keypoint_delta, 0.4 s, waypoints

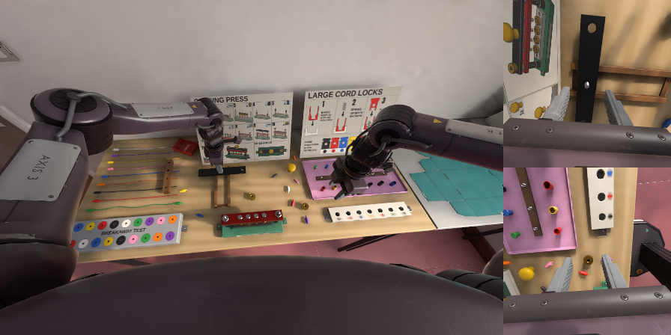R 286 536 264, 0 100 0, 8 0 -100, 44. L -137 625 427, 0 100 0, 8 0 -100, 52. Base. Head -2 56. Camera 692, 0 83 55, 100 0 0

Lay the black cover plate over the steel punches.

R500500500 L502545500 B500500500 E499500
